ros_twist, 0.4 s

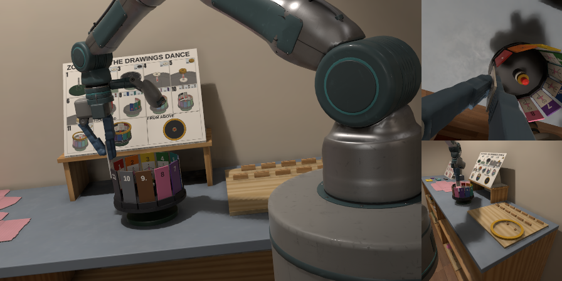R 478 529 923, 0 -1 -100, 6 -100 1, 2. Base. Camera -696 223 1213, 97 4 -23, 1 -99 -11

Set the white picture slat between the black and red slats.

twist: {linear: {x: -0.002, y: -0.001, z: -0.084}, angular: {x: -0.01, y: -0.01, z: 0.04}}
gripper: {position: 0.000}
cmd_vel: {linear: {x: 0.000, y: 0.000}, angular: {z: 0.000}}
